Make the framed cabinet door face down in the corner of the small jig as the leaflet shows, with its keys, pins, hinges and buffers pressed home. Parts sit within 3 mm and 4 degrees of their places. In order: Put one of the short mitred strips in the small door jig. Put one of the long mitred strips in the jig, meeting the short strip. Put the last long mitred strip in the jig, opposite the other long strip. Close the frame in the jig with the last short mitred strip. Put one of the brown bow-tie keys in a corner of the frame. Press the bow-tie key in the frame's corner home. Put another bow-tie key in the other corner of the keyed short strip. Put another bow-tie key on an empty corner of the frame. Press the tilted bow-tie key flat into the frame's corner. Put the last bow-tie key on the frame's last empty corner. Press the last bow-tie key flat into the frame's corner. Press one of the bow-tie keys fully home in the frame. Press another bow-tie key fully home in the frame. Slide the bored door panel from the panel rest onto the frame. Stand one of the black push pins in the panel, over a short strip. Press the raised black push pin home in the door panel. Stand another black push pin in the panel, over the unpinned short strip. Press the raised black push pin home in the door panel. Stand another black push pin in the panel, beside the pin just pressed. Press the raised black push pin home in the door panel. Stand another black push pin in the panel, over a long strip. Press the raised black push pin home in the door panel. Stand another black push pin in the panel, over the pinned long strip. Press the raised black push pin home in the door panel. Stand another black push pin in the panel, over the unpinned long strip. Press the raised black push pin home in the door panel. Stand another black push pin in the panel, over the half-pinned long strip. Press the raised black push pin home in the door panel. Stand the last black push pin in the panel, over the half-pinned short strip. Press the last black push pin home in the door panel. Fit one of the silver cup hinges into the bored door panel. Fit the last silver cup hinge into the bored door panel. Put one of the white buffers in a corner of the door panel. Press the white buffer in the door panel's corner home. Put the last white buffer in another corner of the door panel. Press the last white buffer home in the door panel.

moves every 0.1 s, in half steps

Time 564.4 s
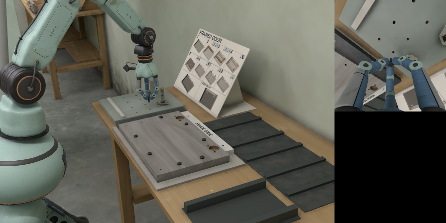C523 R471653645501600500578500562009t500489646i512507646m489506647e422531601

R488490435
R490496435
R490498428
R489498424
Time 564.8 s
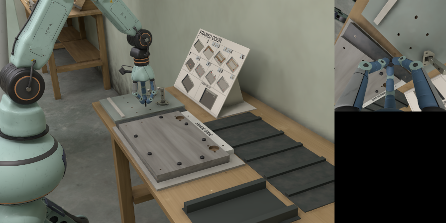C523 R468651628501600500578499562009t500489646i512506646m489506647e419526593

R489500424
R490502426
R492500436
R495498448
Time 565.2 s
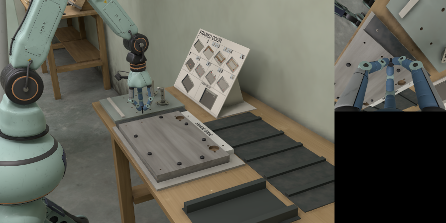C523 R466651613501600500578499562009t500489646i512506646m489506647e416522586

R496502466
R498504482
R500512494
R501520498
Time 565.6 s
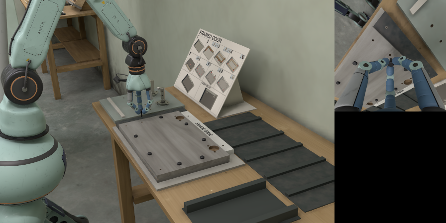C523 R465653608501600500578500562009t500489646i512506646m489506647e416522584

R500514500
hold
hold
R500500500
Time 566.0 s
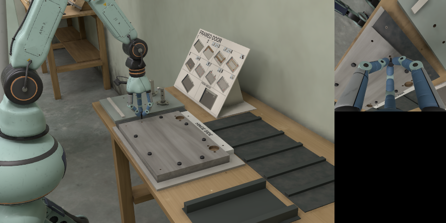C523 R465654608501600499578500562009t500489646i512506646m489506647e417523585

hold
hold
Ri491497496m510495494
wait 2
R500502500
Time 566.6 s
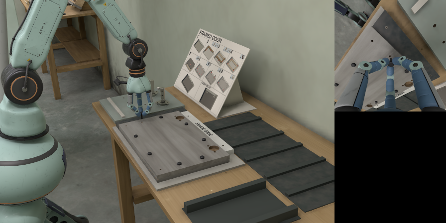C523 R465654608501600499578500562009t500489646i512507646m489506646e418523585

R500504500
R500506498
R499506496
R499506496
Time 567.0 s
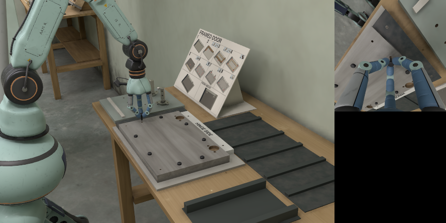C523 R465656607501600499578500562009t500489646i512507646m489506646e418523585

R500506498
R500504500
R500502500
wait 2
R500500500
hold
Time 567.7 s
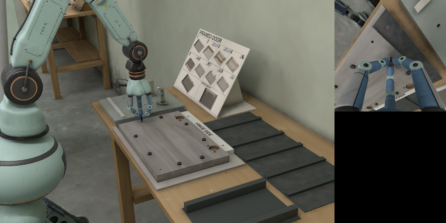C523 R465657607501600499578500562009t500489646i512507646m489506646e419523585

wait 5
R500502500
hold
R500504500
R500504500
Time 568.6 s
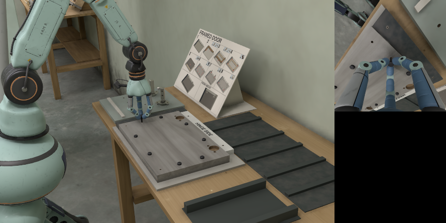C523 R465657607501600499578500562009t500489646i512507646m489506646e419524585

R500504500
R500504500
R500506500
hold
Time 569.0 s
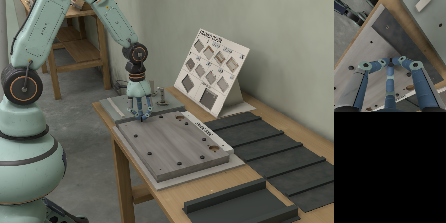C523 R465658607501600499578500562009t500489646i512507646m489506646e420524586

R498504500
R498504500
R500504500
R500504500
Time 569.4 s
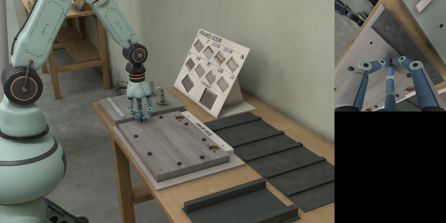C523 R465659607501600499578500562009t500489646i512507646m489506646e420524586

R500504500
R500504500
hold
R500500500
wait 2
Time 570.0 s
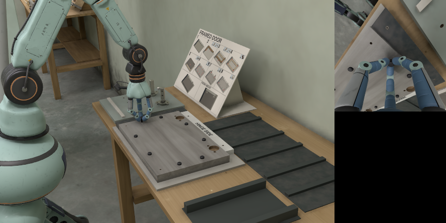C523 R465659607501600499578500562009t500489646i512507646m489506646e421525586

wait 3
Rt501507497i491495496m510495495
R500500502
hold
hold
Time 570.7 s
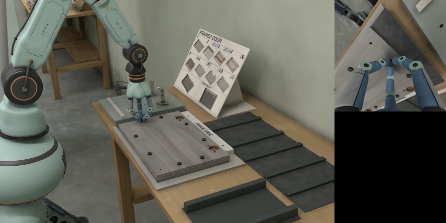C523 R465659607501600499578500562009t500489646i512507646m489506646e421525586

hold
Rt501505497i493496496m508496496
Rt500502499i497499499m503499499
Rt500499500i501501500m499501500
Rt500497500i503502500m497502500
Rt500495500i504502500m496502500
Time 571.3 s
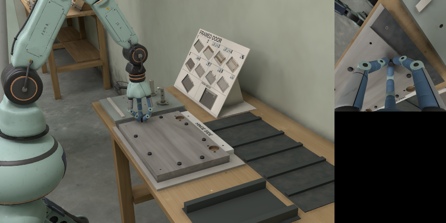C523 R465659607501600499578500562014t500487646i514508647m487508646e421525586

Rt500492500i505503500m495503500
Rt500495500i502501500m497501500
hold
hold
R500498500i499500500
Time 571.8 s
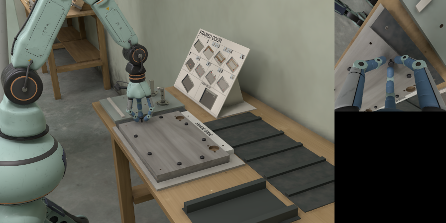C523 R465659607501600499578500562022t500481646i517510647m484509646e421525586

R500494500
R500492500
R500490500
R500490500
